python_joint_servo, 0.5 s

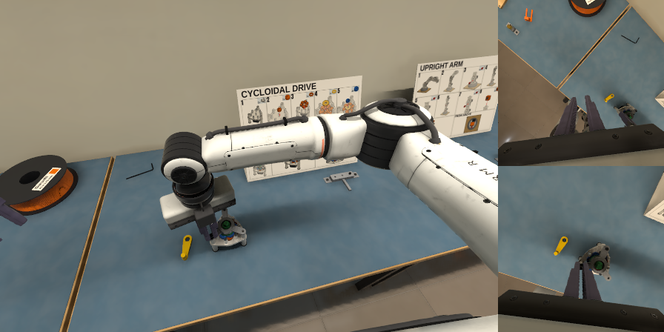R joints 80 5 -94 95 80 -86 -106, 375 48 96, 0 0 -100, 29 -96 1, 7. L joints 109 74 -83 125 -71 107 -71, 330 310 305, 0 0 -100, 82 -58 0, 21. Torso joints 389. Base. Head -9 48. Camera 148 -12 576, 66 -10 -74, -15 -99 0
right.servo_j([1.399, 0.091, -1.640, 1.653, 1.389, -1.507, -1.856])
right.gripper.move(0.007)
left.servo_j([1.902, 1.283, -1.456, 2.181, -1.231, 1.866, -1.231])
left.gripper.move(0.021)
torso.move(0.389)
base.move(0.000, 0.000, 0.000)
head.move(-0.149, 0.839)

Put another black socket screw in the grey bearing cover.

right.servo_j([1.334, 0.102, -1.590, 1.660, 1.330, -1.549, -0.785])
right.gripper.move(0.005)
left.servo_j([1.896, 1.286, -1.460, 2.184, -1.237, 1.859, -1.233])
torso.move(0.392)
head.move(-0.151, 0.838)
